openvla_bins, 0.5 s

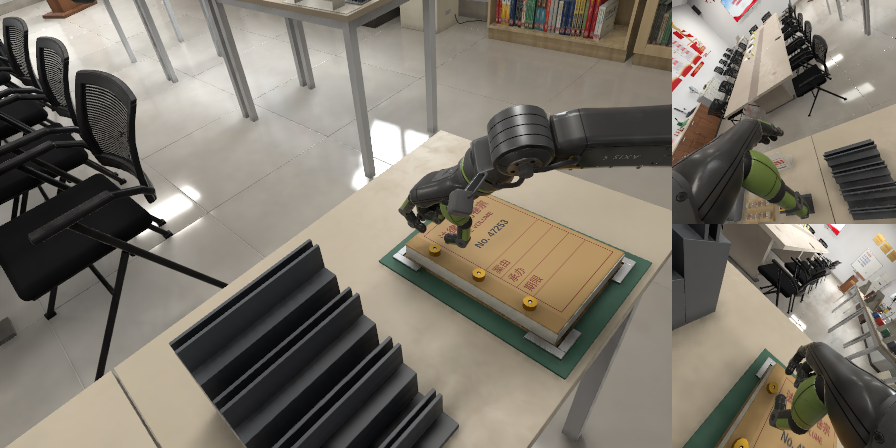R 154 21 706, 16 73 66, -76 -34 56, 19, tips 17 23 107, 17 70 108, 7 44 67, -10 42 58, -22 40 53. L -145 -108 197, 16 73 66, 83 26 -49, 96, tips 15 12 123, 21 -106 124, 4 -106 125, -13 -107 122, -28 -104 102. Camera 567, -16 -73 -66

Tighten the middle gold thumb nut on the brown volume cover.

138 83 100 131 142 141 188 127 103 140 127 152 140 128 128 131 128 128 131 128 128 130 128 128 128 128 128 128 255 128 128 128 128 128 128 128 128 128 128 128 128 128 128 128
